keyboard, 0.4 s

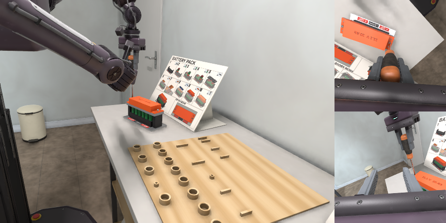R -173 137 794, -25 9 96, 94 26 22, 52. L -149 152 990, 0 100 0, -87 0 50, 29. Base. Camera 389, 2 34 94, 100 -5 0

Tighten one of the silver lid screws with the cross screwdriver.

L> r5 q13 x29
